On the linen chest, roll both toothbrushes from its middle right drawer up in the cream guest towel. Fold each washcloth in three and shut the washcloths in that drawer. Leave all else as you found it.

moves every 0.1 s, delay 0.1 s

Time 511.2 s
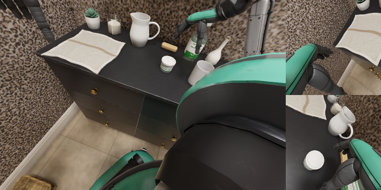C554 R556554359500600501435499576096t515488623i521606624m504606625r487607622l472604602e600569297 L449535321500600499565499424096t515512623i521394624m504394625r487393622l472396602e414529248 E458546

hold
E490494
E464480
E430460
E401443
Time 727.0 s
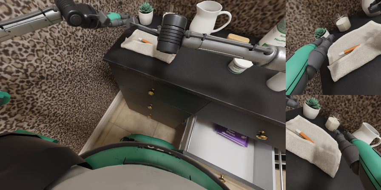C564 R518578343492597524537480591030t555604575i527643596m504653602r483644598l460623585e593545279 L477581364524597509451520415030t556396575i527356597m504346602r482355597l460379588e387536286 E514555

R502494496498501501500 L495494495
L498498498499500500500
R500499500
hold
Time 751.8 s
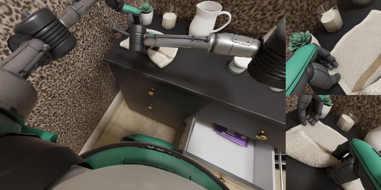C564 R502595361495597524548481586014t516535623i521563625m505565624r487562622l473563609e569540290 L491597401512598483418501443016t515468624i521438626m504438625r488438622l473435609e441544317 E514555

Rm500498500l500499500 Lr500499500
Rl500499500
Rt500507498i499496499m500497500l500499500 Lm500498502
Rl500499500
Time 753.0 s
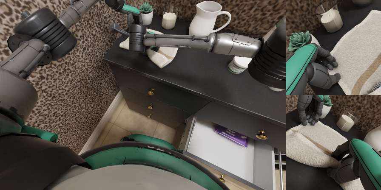C564 R502594361495597524548481586013t515534623i521562625m505563625r487561622l472560609e569540290 L491597401512598483418501443016t515468624i521438626m504438626r487437621l473435609e441544318 E514555

Rt500503499
Rt500502500i500498500 Lm500498501
Rt500501500 Lr501499500
Lm500498500
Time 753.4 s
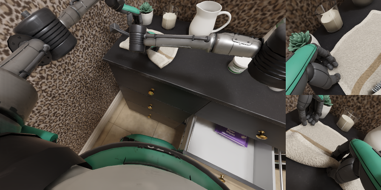C564 R502595361495597524548481586014t515534624i521562626m505563625r487561622l472559609e569540290 L491597401512598483418501443016t515468624i521438626m504438626r487437621l473435609e441544317 E514555

hold
Rt500501500i500499500l500499500 Lm500498501r500500501
hold
Rt500501500 Lt501500500
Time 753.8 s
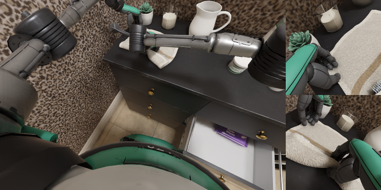C564 R502595361495597524548481586015t515533624i521562626m505563625r487561622l472559609e569540290 L491597401512598483418501443016t515468624i521438626m504438625r488437622l473435609e441544317 E514555

hold
Lm500498501
Rm499499500
Rt500501500 L498503500
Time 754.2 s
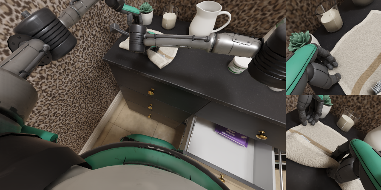C564 R502595361495597524548481586014t515533624i521562626m505562625r487561622l472558609e569540290 L491597401512598483418501443016t515468624i521438626m504438625r488437622l473435609e441544317 E514555

L497501499499499500500r499500500
L495498497499498500500
L491494495499496500500
L489489492498495499500t500502500i500499500m500498500r500499500l500499500
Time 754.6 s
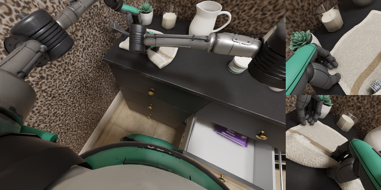C564 R502594360495597524548482586014t515533624i521562626m504562625r487561622l472558609e569540290 L490596400513598483419500441017t515468624i521438626m504436626r487437622l473435609e439544317 E514555

L487486490498494498500m500500499
R500500501498500501500 L485486489499493498500i500499500l500498500
R500500501496500502500 L484488489500492498500t500504500i500496500m500497500r500496500l500496500
R501499502495500503500t500501500l500503500 L483489489501491498500t500502500i500498500m500499500r500498500l500498500e464497486
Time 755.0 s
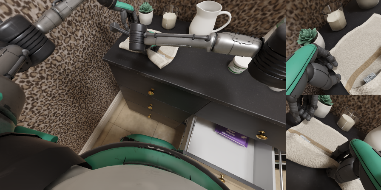C564 R502594361494597522548484586015t515532625i521562626m504562625r487561622l472558609e569540290 L484591396516597483425501434019t515470624i521437626m504436625r487436622l472434609e425545314 E514555

R501499502493500504500t500501500m500499500r500501500l500504500 L482490489502490498500t500506500i500493500m500494500r500493500l500494500
R501499502492500504500i500498499r500500499 L482491489502490498500t500501500i500499500m500499500r500499500l500499500
R501499501492500505500m500498500r501500500 L483492489502491498500t500506500i500494500m500494500r500494499l500494500
R501499502492500505500t500503499r500499500 L484493489502491498500t500501500i500499500m500499500r500499499l500499500
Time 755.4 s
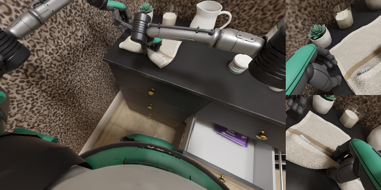C564 R502594361489599512548495587015t515531625i521561626m504562625r487561621l472562609e570540290 L477587391521597488435505424028t515474624i521432626m504431625r487431622l472429609e411544307 E514555

R501499502492500505500t501506499i500498500m500499500r500495500l500495500 L485494489502490498500t500506500i500494500m500494500r500494500l500494500
R501499501492500505500t501510497i499496499m500499499 L487495488502490498500t500501500i500499500m500499500r500499500l500499500
R501499501491500505500r500496500 L490495486503491497500t500506500i500494500m500494500r500494500l500494500
R501498502491501504500r500499500 L492496485504491497500t500501500i500499500m500499500r500499500l500499500
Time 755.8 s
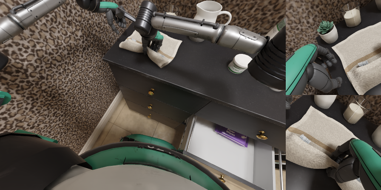C564 R502594361482598500548509587012t515533624i521561626m504561625r487558622l472558609e570540290 L472584387525597495447509416037t515479624i521427626m504427625r487427622l472425610e400542300 E514555

R501498502492501504500i500495499r500499499 L494497485504491498500t500506500i500494500m500494500r500494500l500494500
R501499501492500505500r500498499e498497501 L496497484504492498500t500501500i500500499m500499500r501500500l500499500
R502499501492500505500 L497498485504492498500t500506500i500494500m500495500r501494500l500494500
R502498502492500505500r500499500 L499499486504493498500t500501500i500499500m500500499r500499500l500499500
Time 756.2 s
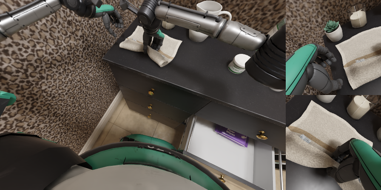C564 R502593361475596488547523585011t515535624i521561626m504561625r487557621l472557609e569540290 L469583381528596504458516411045t515483624i521424625m504423626r488423621l472420610e392540292 E514555

R501499502492500505500 L500499489503495498500t500506500i500494500m500494500r500494500l500495499
R501500502492500505500 L500499491502497499500t500510500i500490500m500490500r500490500l501494500
R501500501492500504500 L501499495t500516500i500485500m500485500r500485500l501489498
R502499501491500504500t500505499 L500499498500499500500t500514500i500487500m500487500r500487500l501491498
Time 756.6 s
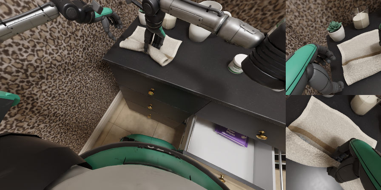C564 R502593362469592476545536582008t515536623i521559625m504561624r487557622l472557609e567540290 L469583377530595510465521409062t515491624i521414626m504414625r488414622l472412609e388539287 E514555

R501499501491500505500 Ll500493497
R501500501492500505500t500506499m500499500e492497502 L500500500
R501500501492501505500t500507498i500496499m500498500r500498499
R501499501492501505500t500508498e491491502
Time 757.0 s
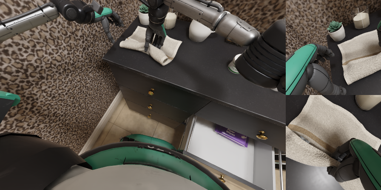C564 R503593361463586465542549576007t515537624i521558625m504560624r487557622l472557609e564540291 L469583376530595510465521409084t515503624i521404626m504404625r488403622l473406607e388539287 E514555

R501499500492500505500t500507498l500499500
R502499500492500504500t500505499
R500500500492500504500t500503499i500497499r501500500
R500499500492500504500t500502499i500498499l501499500
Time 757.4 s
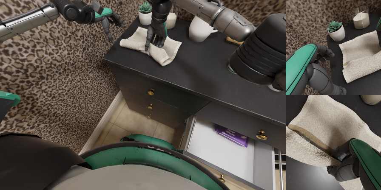C564 R503592361457578455539561569005t515538624i521558625m504560625r487556621l472557609e559538291 L469583376530595510465521409084t515503624i521404626m504404625r488403622l473406607e388539287 E514555

R500499500492500504500t500501500r500501501
R501499500493501504500t500501500i500499500
R501499500495501503500t500501500l500499500
R500499500497500502500
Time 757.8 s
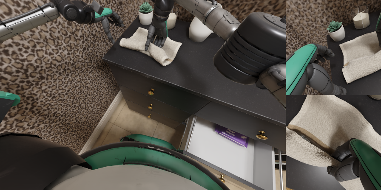C564 R503592361453570447535570562006t515537624i521558625m504559625r487557622l473556609e551537292 L469583376530595510465521409084t515503624i521404626m504404625r488403622l473406607e388539287 E514555

R500500499t500501500m500500501r500499500
hold
R501500500500500500500
Rl500499500
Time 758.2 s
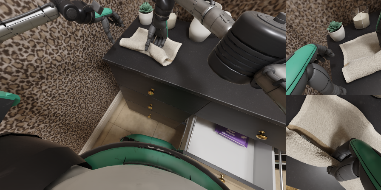C564 R503592361452569445534572561006t515537624i521558625m504558625r487556622l472555609e547537291 L469583376530595510465521409084t515503624i521404626m504404625r488403622l473406607e388539287 E514555

Rr500499500
hold
hold
Rt500501500
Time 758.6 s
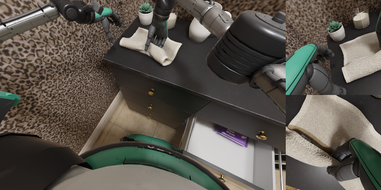C564 R503592361452569445534572561006t515537624i521558625m504558625r487555622l472555609e547536291 L469583376530595510465521409084t515503624i521404626m504404625r488403622l473406607e388539287 E514555

R500499499r500499500
hold
Rm500499500
hold
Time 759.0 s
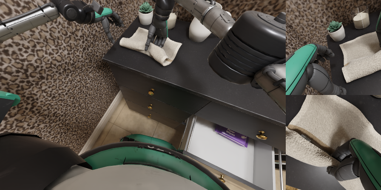C564 R503592361452569445534572561006t515537625i521558625m504559625r487554622l472555609e547537291 L469583376530595510465521409084t515503624i521404626m504404625r488403622l473406607e388539287 E514555

hold
Rl500499500
hold
hold
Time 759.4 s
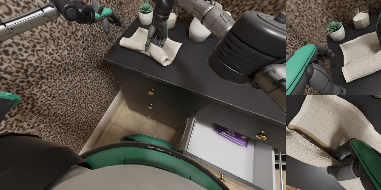C564 R503592361452569445534572561006t515537625i521558625m504558625r487554622l472554609e547537291 L469583376530595510465521409084t515503624i521404626m504404625r488403622l473406607e388539287 E514555

R501499501501500499500
R501499501502500499500l500501500
R502499502504500498500t500498500i500501500m500502500r500504500l500506500
R502499503505500497500r500505500l501506500
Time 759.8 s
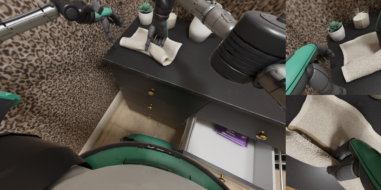C564 R503592361453570447534570562006t515537625i521558625m504558625r487554622l472554609e549537291 L469583376530595510465521409084t515503624i521404626m504404625r488403622l473406607e388539287 E514555

R502498504507500496500t500493500i500507500m500506500r500510500l500510500
R502498504508500496500t500498500i500502500m500501500r500504500l500504500e517497502
R501498503508500496500t500494500i500506500m500505500r500507500l500507500
R501498503508500496500t500498500i500501500m500501500r500501500l500502500
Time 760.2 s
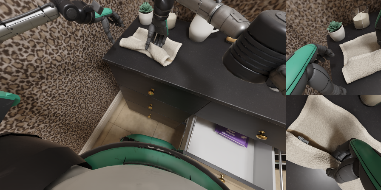C564 R504591363457578454538561569015t515532625i521562625m504562625r487562622l472563609e555537292 L469583376530595510465521409084t515503624i521404626m504404625r488403622l473406607e388539287 E514555

R501499502508500495500t500493500i500506500m500507500r500507500l500507500
R501499502508500495500t500499500i500501500m500501500r500501500l500502500
R500498502508500496500t500494500i500506500m500506500r500506500l500506500
R501498502508500496500t500499500i500501500m500501500r500501500l500501500
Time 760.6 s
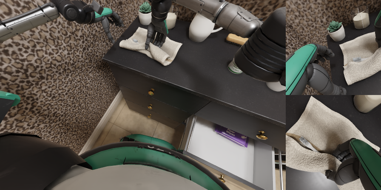C564 R504591365463586464542550576024t515527625i521566625m504566625r487567622l472569610e560536292 L469583376530595510465521409084t515503624i521404626m504404625r488403622l473406607e388539287 E514555

R501497501508500496500t500493500i500506500m500507500r500506500l500507500
R502497500508500495500t500499500i500501500m500501500r500501500l500501500
R501498500507500496500t500494500i500506500m500506500r500506500l500506500
R501498500506499497500t500499500i500501500m500501500r500501500l500501500
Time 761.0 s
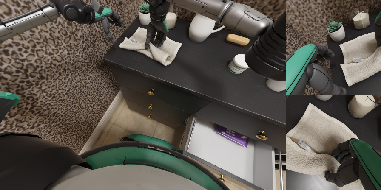C564 R505590365468591475545538581033t515523625i521571625m504571625r487571622l472573610e565535291 L469583376530595510465521409084t515503624i521404626m504404625r488403622l473406607e388539287 E514555

R501498500505499497500t500494500i500506500m500506500r500506500l500506500
R501498500504500498500t500499500i500501500m500501500r500501500l500501500
R502497499503500498500t500494500i500506500m500506500r500506500l500506499
R503496497503500498500t500499500i500501500m501501500r500501500l500501499
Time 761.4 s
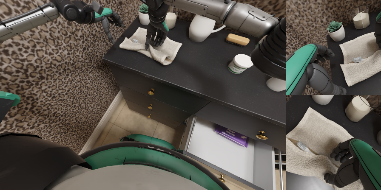C564 R506590366471594481546531583042t515519625i521575626m503575626r487576622l472578610e567534291 L469583376530595510465521409084t515503624i521404626m504404625r488403622l473406607e388539287 E514555

R504494495506500497500t500494500i500506500m501506500r500506500l500506500e511491499
R505493493508500496500t500498500i500501500m500501500r500501500l500501500
R507491492508500495500t500493500i500506500m500506500r500506500l501505500
R506492492507500495500t500498500i500501500m500501500r500501500l500501500
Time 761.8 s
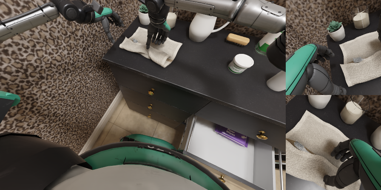C564 R508587364476597490547520586050t515514625i521580626m504580626r487580622l472582609e572531290 L469583376530595510465521409084t515503624i521404626m504404625r488403622l473406607e388539287 E514555

R504493495506500496500t500494500i500506500m500506500r500506500l500506500
R503496496505500498500t500490500i500510500m500510500r500510500l500506499
R502498498t500489500i500511500m500511500r500511500l501507499
hold
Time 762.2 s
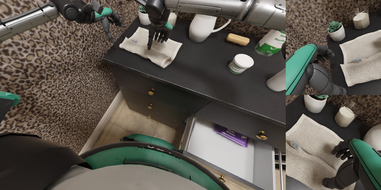C564 R510585362481598498548511587068t515505625i521589626m504589626r487589622l472589609e576528289 L469583376530595510465521409084t515503624i521404626m504404625r488403622l473406607e388539287 E514555

hold
Rl499503499
Ri500499500m500499500r500499500l499502499 Lt500498500i500502500m500502500r500502500l499498499
R499500501499500500500t501501500 L501500502501502500500t500496501i500501500m500501500
R499500502498501501500t501508501i499496501m500498500r500497500l500498501 L503500504501504499500t500498500m500502500l499501500
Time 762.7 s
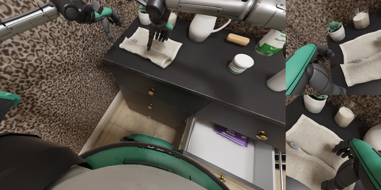C564 R510585362481598498548511587078t515500625i521593626m504593626r487594622l472594607e576528289 L469583376530595510465521409083t515502624i521404626m504404625r488404622l473407608e388539287 E514555

R498501504496501502500t500503500i500497500m500497500 L506501507502507499500t500496500i500504500m500505500r500504500
R497502506495501503500m500495499r500496500l500495502 L508501509503509499500t500495500i500507500r500505500l500501501
R496503507494502503500t500499499i500499499m500495500r500496500 L512502510503511499500t500497500i500504500m500505500r500505500l500502500
R496504507494503503500t500504499i500497499m500495500r500496500l500496501 L515502511504513499500t500495500i500505500m500507500r500507500l500504500
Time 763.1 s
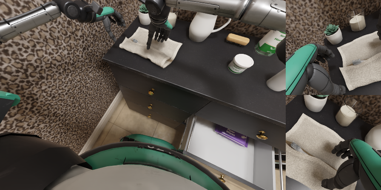C564 R509586364478597494549517586070t515504625i521589626m504590625r487590622l472592608e574529290 L471583379532594510457524413074t515497625i521409626m504409625r488408622l473411609e390540289 E514555

R496505507494502504500t500502499i500496499m500496500r500496500l500496500 L518503511504514498500t500490500i500509500m500505500r500505500l500505500
R496505506494502504500t500504500i500495500m500495500r500496500l500496500 L519505511504514498500t500490500i500511500m500507500r500507500l499505500e515507515
R495505504495502504500t500505500i500495500m500497500r500496500l500497500 L521505510504514498500t500491500i500510500m500510500r500510500l499505500
R495506502496502503500t500507500m500499500r500496500l500498500 L522504510505513499500t500491500i500505500m500507500r500507500l500507500
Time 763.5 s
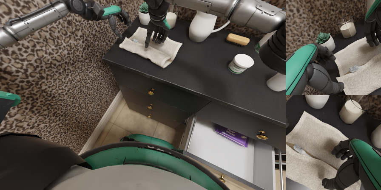C564 R507588366473595485550527582063t515507624i521585625m504584625r487585622l472586609e568532291 L479584384536593508442529424056t515488625i521419626m504416625r488415622l473416609e396543295 E514555

R496506502497501502500t500501500m500499500r500498500 L523506509504513499500t500491500i500506500m500509500r500509500
R497505501498501501500t500502500i500498500r500498500l500499500 L525506509504512498500t500490500i500506500m500507500r500507500l500507500
R498504501498501501500t500507500i500496500m500497500 L530506509504512497500t500495500i500506500m500511500r500510500
R499503501t500502500i500499500m500499500 L535507507504511498500t500494500i500508500m500507500l500507500
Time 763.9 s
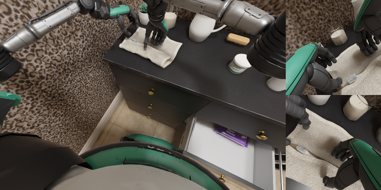C564 R505590367469593481551533579055t515511624i521581625m504582625r487582622l472583609e564533291 L489586388539592506430535438036t515478625i521427626m504427626r488427622l473424609e405549302 E514555

Rt500503500i500498500m500498500 L537509506504510498500t500495500m500506500r500505500l500510500
Rt500498500i500501500m499500500 L534510505504510497500t500494500i500507500m500506500r500505500l500507500
Rm499500500 L526514504503508498500t500495500i500507500m500506500r500505500l500505500
Rm500501500 L517515503502504499500t500495500r500505500l500504500
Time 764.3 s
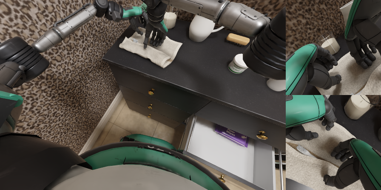C564 R504591367469593480551534579049t515515624i521579625m504580625r487581622l472583609e563534291 L503590390544590505422540452021t515471625i521435626m504436626r488434622l472434609e418554308 E514555

L509516502t500494498i500504499m500502499
L504513502501500500500t500498500i500501500m500501500r500502500
L501507501
R500500500 L501504500
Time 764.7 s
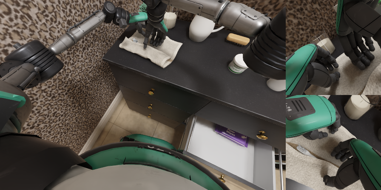C564 R504591367469593480551534579051t515514624i521580625m504581625r487581622l472583609e563534291 L508596391545589505421542456008t516464624i521441625m504440625r488439622l472438609e425558309 E514555

L501504500500500500500t499504501
Lt499505501
L500503500t498506501
R500500500 L500503499
